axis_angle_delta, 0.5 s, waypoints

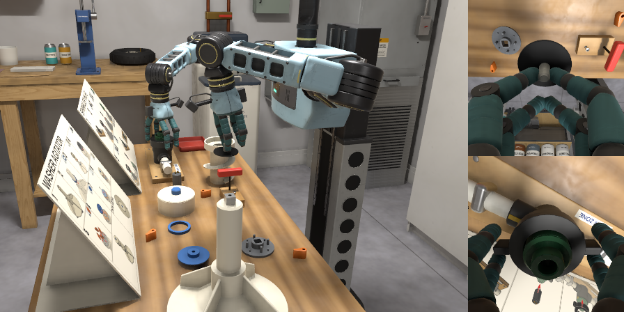R 495 -120 94, 0 0 -100, -47 88 0, 95, tips 18 -55 131, 19 56 131, -19 57 132, -19 -57 132. L 372 319 230, -21 0 -98, 0 -100 0, 7, tips 19 10 130, 19 -14 131, -19 -7 130, -19 4 130. Base. Camera 636 1230 568, -26 -89 -37, -96 27 2

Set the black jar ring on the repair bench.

right gripper: 7.3; thumb: 0.0 1.2 -0.1; index: 0.0 -1.1 -0.1; middle: 0.0 -0.8 -0.1; ring: 0.0 0.8 -0.1
left position: 0.0 0.0 0.0; gripper: 0.0; thumb: 0.0 -0.5 -0.2; index: 0.0 1.0 -0.4; middle: 0.0 0.9 -0.4; ring: 0.0 -0.8 -0.4
base: 0.0 0.0 0.0
